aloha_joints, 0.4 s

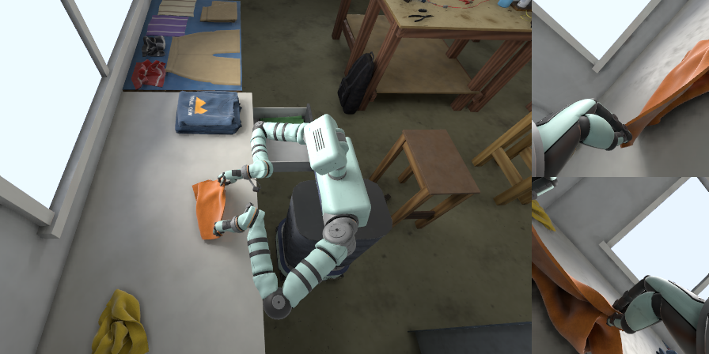R joints 67 46 -54 133 40 -120 117, 546 -92 890, 56 0 -83, 83 0 56, 2, tips 12 28 105, 18 41 105, 2 44 107. L joints 84 62 -61 128 73 -106 117, 549 133 885, 21 0 -98, -98 -1 -21, 0, tips 10 -38 103, 17 -34 102, 2 -41 107. Torso joints 132. Base. Camera 456 526 1932, -9 -53 -85, -100 7 6
[1.467, 1.088, -1.062, 2.229, 1.271, -1.847, 2.042, 0.00, 0.010, -0.038, 0.103, 0.017, -0.034, 0.102, 0.002, -0.041, 0.107, 1.169, 0.809, -0.942, 2.321, 0.704, -2.090, 2.038, 0.03, 0.012, 0.028, 0.105, 0.018, 0.041, 0.105, 0.002, 0.044, 0.107, 0.132, 0.000, 0.000, 0.000]

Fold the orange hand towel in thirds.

[1.508, 1.106, -1.041, 2.248, 1.321, -1.878, 2.055, 0.01, 0.018, -0.070, 0.084, 0.014, -0.016, 0.090, 0.005, -0.026, 0.097, 1.195, 0.791, -0.860, 2.330, 0.838, -2.165, 2.023, 0.00, 0.018, 0.066, 0.084, 0.015, 0.018, 0.092, 0.005, 0.028, 0.098, 0.132, 0.000, 0.000, 0.000]
